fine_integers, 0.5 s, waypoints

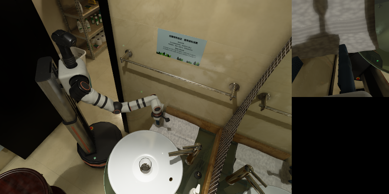R 527 -323 92, 9 -8 -99, -63 -77 0, 84. Camera 239 -904 1180, 20 60 -77, 95 -31 0
52739,-32298,9246,29107,-10394,1814,8396

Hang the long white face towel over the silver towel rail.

53069,-32749,2331,29108,-10399,1926,8396
